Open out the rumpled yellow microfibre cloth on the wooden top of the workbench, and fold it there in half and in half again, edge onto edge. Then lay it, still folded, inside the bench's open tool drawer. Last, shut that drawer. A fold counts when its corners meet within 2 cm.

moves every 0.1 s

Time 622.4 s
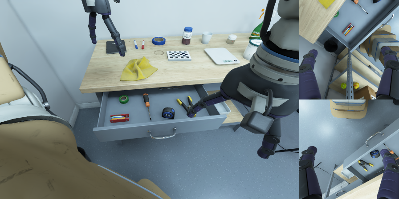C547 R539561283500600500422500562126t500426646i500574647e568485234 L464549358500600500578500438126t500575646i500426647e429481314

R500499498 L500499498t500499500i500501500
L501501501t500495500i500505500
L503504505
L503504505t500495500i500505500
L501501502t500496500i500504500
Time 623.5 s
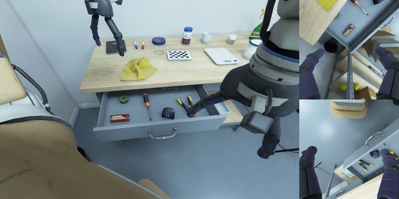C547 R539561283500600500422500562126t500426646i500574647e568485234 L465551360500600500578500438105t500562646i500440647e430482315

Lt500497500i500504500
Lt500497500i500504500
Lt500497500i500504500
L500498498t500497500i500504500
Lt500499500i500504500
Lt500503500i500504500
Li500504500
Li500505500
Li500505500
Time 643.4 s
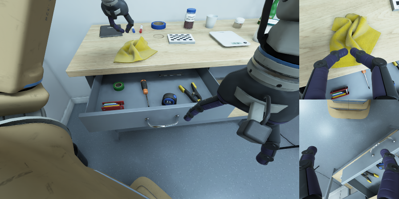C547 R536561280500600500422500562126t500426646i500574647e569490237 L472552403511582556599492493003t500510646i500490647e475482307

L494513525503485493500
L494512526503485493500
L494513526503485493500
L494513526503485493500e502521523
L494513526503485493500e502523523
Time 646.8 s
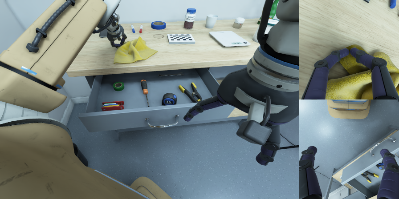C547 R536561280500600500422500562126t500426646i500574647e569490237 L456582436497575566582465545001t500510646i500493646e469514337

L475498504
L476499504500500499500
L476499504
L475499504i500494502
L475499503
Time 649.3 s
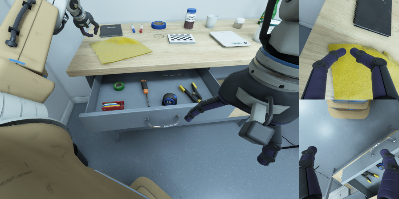C547 R537561280500600499422500562126t500426646i500574647e570490237 L422568441499577564588470537006t500510646i500487648e435518342

L536473472496514508500
L537476472495514509500
L537477473495515509500
L537478473495515508500i500501500
L538478473495515508500
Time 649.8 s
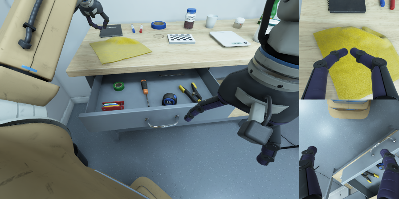C547 R537561280500600499422500562126t500426646i500574647e570490237 L442556428504581558598486513003t500510646i500490647e455504336

L538477473495515509500
L536478475495514509500
L529483479496511507500
L523486483497509505500e506490492
L513492489498506503500
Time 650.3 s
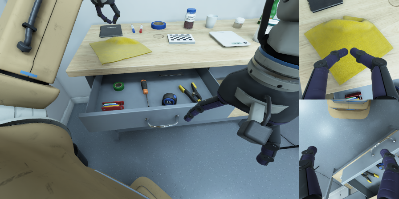C547 R537561280500600500422500562126t500426646i500574647e569490237 L457547417505585552600499492003t500510646i500490647e465498329

hold
hold
hold
L499502494500496498500
L497506490500492496500
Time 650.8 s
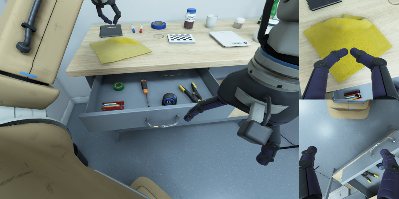C547 R537561280500600500422500562126t500426646i500574647e570490237 L457548416504585552600498495003t500510646i500490647e467497328

L496509486500490495500
L494511484501488494500
L493513482501485494500
L493514482500485494500
L494515482500485494500
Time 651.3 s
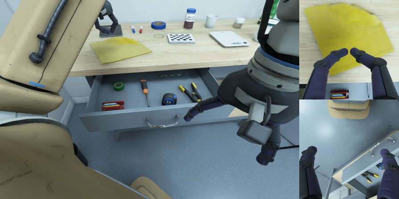C547 R537561280500600500422500562126t500426646i500574647e570490237 L453556408501584554597486519003t500510646i500490647e478498324

L493514482501485493500
L493514481500484493500
L493514482500484494500
L494515483500485494500
L493517482500485493500
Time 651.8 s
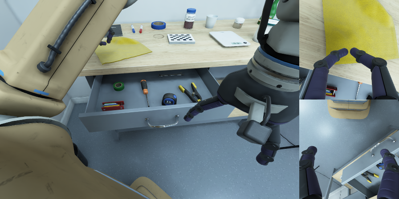C547 R537561280500600500422500562126t500426646i500574647e569490237 L450564400497584554586475544003t500510646i500490647e485501320

L494521483500486494500
L494526485501487495500e509511500
L496528489501491496500
L498527492500495498500
L499521496
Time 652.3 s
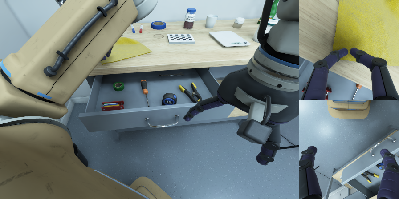C547 R536561280500600500422500562126t500426646i500574647e569490237 L447579394494584554573467560003t500510646i500490647e490507320

L500513498500499500500
L500505498
L500500498
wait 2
Li500498501
hold
L499499498
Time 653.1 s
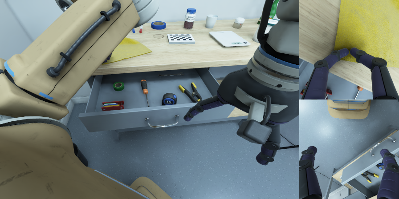C547 R536561280500600500422500562126t500426646i500574647e569490237 L447582394493584554573467560001t500510646i500492646e491509321

L491499497i500497501
L481499496
L476498495i500496501
L475498494
L476499494i500495502
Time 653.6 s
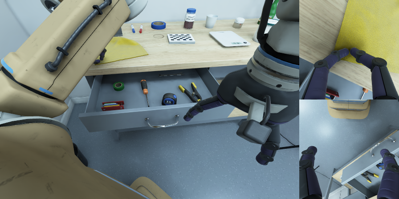C547 R536561280500600500422500562126t500426646i500574647e569490237 L437582392494584554573467560001t500510646i500492646e484507325

L476499495i500495502
L476499495
L476499495
L475499494i500494502
L476499495
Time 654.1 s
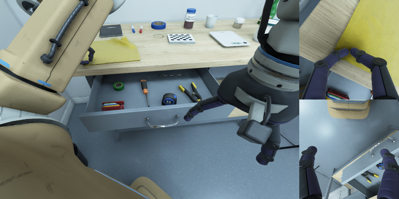C547 R536561280500600500422500562126t500426646i500574647e569490237 L424582390494584554573467560001t500510646i500492646e474506331

L479499496
L484499496i500493503
L491499497
hold
Li500492503
hold
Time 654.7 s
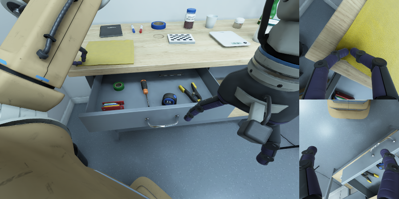C547 R537561280500600500422500562126t500426646i500574647e570490237 L417582389494584554573467560001t500510646i500492646e468505333

L500496499i500492503
L500486499
L502475501500501501500
L510469506500506503500i500500499
L516468513500510505500i500505498
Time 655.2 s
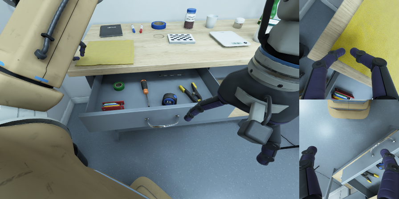C547 R537561280500600500422500562126t500426646i500574647e570490237 L419574390494584554576469557008t500510646i500485649e470501330

L520472518499512506500
L523476521499514507500i500504499
L524479521499515507500
L524480520500515507500
L524480521500515507500
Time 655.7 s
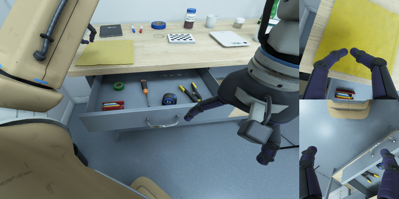C547 R537561280500600500422500562126t500426646i500574647e570490237 L431561402497585553591481536003t500510646i500490647e472499327

L524480521500515507500
L524479521500515507500
L523480520500515507500
L522481519500514506500
L521481518500513506500
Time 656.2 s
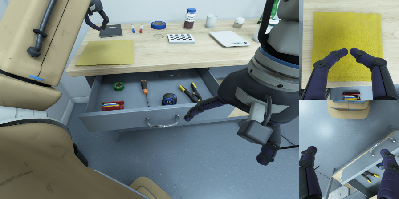C547 R537561280500600500422500562126t500426646i500574647e570490237 L443552412500585552599493512003t500510646i500490647e467498329

L518484515500511505500
L514488511500509504500e479499506
L507492505e486499503
L502495500501502500500e495500502
hold
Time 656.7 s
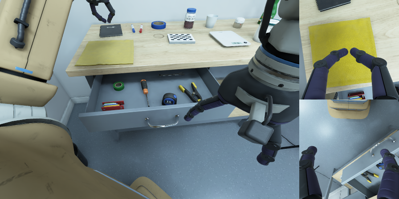C547 R537560280500600500422500562126t500426646i500574647e570490237 L450547419501586551600500497003t500510646i500490647e460497330

hold
hold
L500499498
hold
L500499498
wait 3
L505505506503501500500t500511500i500489500
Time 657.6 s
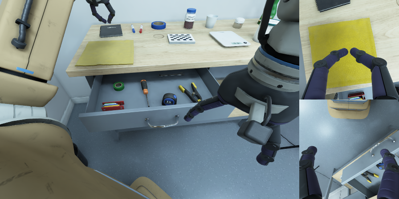C547 R537561280500600500422500562126t500426646i500574647e570490237 L450547419502586552600500496003t500510646i500490647e461498331

L510512516505502500500
L515519524507502499500
L517522529509502499500
L519523532511503499500
L520524534512503499500
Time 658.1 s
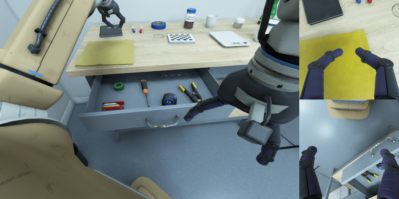C547 R537561280500600500422500562126t500426646i500574647e570490237 L458558434505578563600500492025t500521646i500480647e464508336

L520525534511503499500
L520526534511503499500
L516527528510503499500
L514530522508503499500
L509530513506501499500
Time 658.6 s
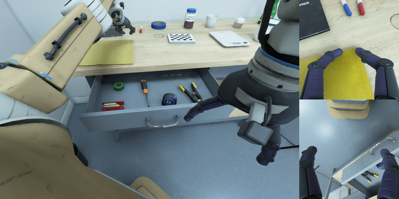C547 R537561280500600500422500562126t500426646i500574647e570490237 L468573451510567574599500487025t500521646i500479647e460526343

L504528505
L502521500502501500500
L500512498
L499505496
hold
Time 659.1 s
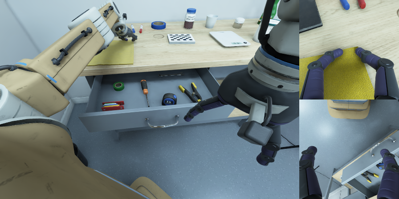C547 R537561280500600500422500562126t500426646i500574647e570490237 L469583454510564576599500486024t500521646i500480647e460533344

L500501496
hold
Lt500495500i500505500
hold
Lt500495500
Lt500495500i500505500
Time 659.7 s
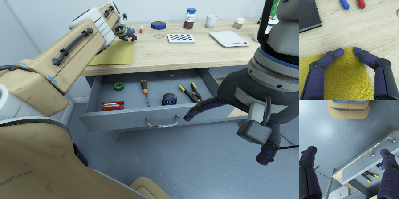C547 R537561280500600500422500562126t500426646i500574647e570490237 L469583454511564576599500486017t500516646i500483647e461533344

Lt500495500i500505500
Lt500495500i500505500
Lt500495500i500506500
Lt500495500i500506500
Lt500494500i500506500
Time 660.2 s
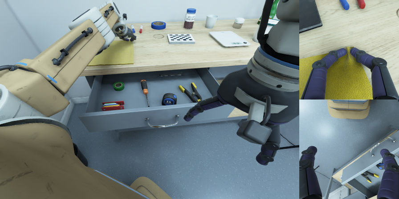C547 R537561280500600500422500562126t500426646i500574647e570490237 L469583454510564576599500486005t500510646i500488647e461533344

Lt500494500i500506500
Lt500494499i500502499
Lt500492496i500511495
Lt500482491i500526487
L499501497t500474484i500539476
Lt500472483i500541474
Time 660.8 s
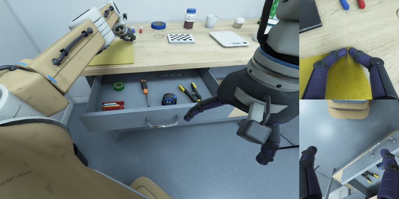C547 R537561280500600500422500562126t500426646i500574647e569490237 L469583454511564576599500486001t500506647i500489647e460533344

hold
hold
L500498497
Le497499501
hold
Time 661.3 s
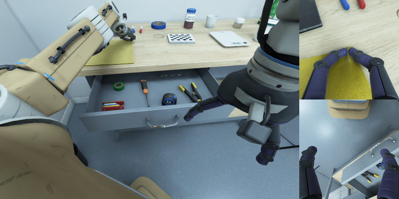C547 R537561280500600500422500562126t500426646i500574647e570490237 L469583454511564576599500486000t500506647i500489647e460533344

Le500497499
Le499494498
hold
L500497496e499495500
L501489491
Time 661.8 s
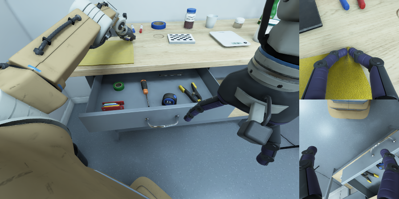C547 R537561280500600500422500562126t500426646i500574647e570490237 L469582453510564576599500486000t500506647i500490647e460529343

L502480485
L503472481e519475489
L503470478e521476486
L504472473501499500500e525474481
L505476468502499500500e527473477
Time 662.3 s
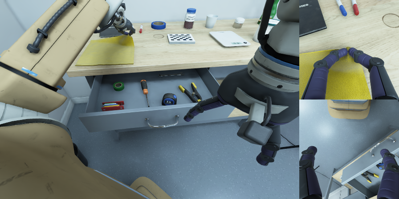C547 R537561280500600499422500562126t500426646i500574647e570490237 L471569442510563577599500487000t500506647i500490647e472513335

L507479463503500500500e528474473
L507483460504500499500
L507490458504500499500
L507496458504500500500
L507504459504499500500e522493473
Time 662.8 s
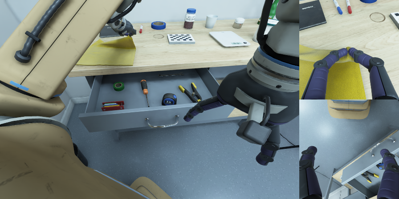C547 R536561280500600499422500562126t500426646i500574647e569490237 L474564421511556582599500487000t500506647i500490647e487501319

L507511459504500500500e519496476
L506515462503500500500e516499481
L506517466503500499500e510498486
L505517471e503496491
L504517476501500500500e499496496
